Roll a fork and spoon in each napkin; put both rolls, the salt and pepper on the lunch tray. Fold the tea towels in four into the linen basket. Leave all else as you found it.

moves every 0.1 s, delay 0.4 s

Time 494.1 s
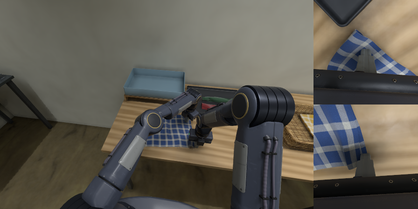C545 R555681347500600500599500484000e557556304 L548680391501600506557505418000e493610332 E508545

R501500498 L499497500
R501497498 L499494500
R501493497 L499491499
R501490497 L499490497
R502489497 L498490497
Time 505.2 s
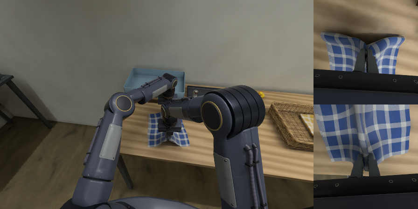C545 R515664353501600506600499499010e537552296 L516663397500600500600500498003e465592338 E508545

R500478498 L500478498
R500478498501501500500 L500477498
R499477497502502500500 L501476497501501501500
R499476495503502500500 L502476495502502501500
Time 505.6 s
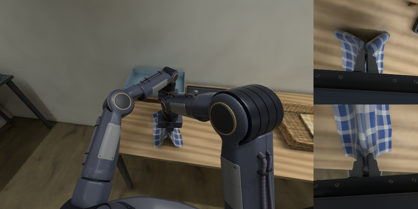C545 R515653353501600509600500499010e540546289 L516653397500600500600500498003e466587336 E508545

R498475495503502499500 L502475494502503500500
R498475495502503499500 L502475494502503499500e498492497
R497476495502503500500 L502475495502503500500e498492497
R498476495503503500500 L502476495502503500500e501491496
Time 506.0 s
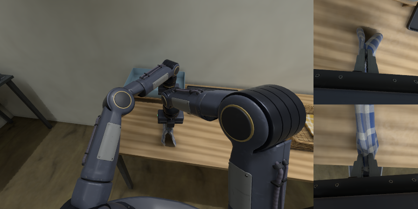C545 R515645352501599511600500498010e541543285 L516644396500600500600500498003e467584335 E508545

R498476495503503499500 L503475494502503500500
R498475495503503499500 L502475494502503500500
R498475496503503500500 L502475495502503500500
R499476495502503500500 L502476494502503500500
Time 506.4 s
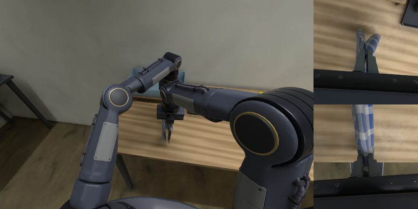C545 R514634350502599515600499494010e543539277 L517633394500600504600500493003e466578332 E508545

R499475495502503499500 L503476494502503499500
R498476496503503499500 L502477495502503499500
R498485497 L501485496
hold
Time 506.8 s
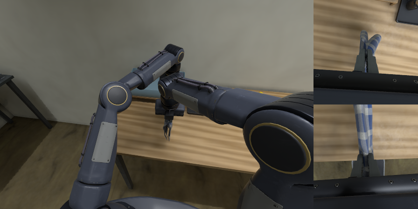C545 R513624349503598519599499490010e544537272 L518624393500600506599500489003e467575330 E508545

hold
hold
hold
hold
